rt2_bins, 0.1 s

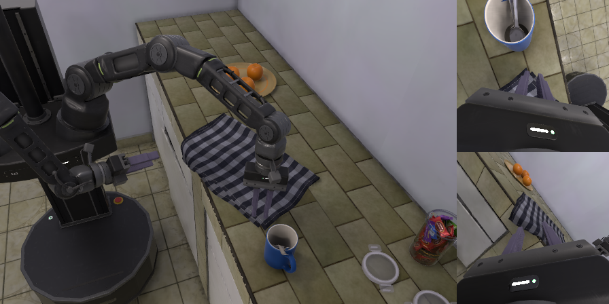R 269 322 71, -30 92 -24, 41 35 84, 46. L 558 563 61, 19 -13 -97, -49 -87 2, 20. Camera 1091 252 879, -67 26 -70, 35 94 2

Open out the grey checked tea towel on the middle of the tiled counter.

0 128 128 128 128 128 128 148 123 128 133 125 130 143 172
